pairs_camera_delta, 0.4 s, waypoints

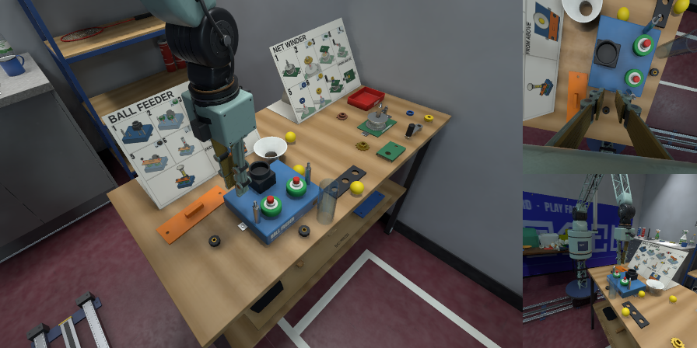R -63 21 664, 9 71 70, 72 44 -53, 29. Base. Camera 626, -8 -71 -70

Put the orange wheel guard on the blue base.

position x=-137 y=+38 z=+76 rotation rx=-0.3 ry=-0.4 rz=+0.4 | base forward=+0 left=+0 turn_left=+0.0
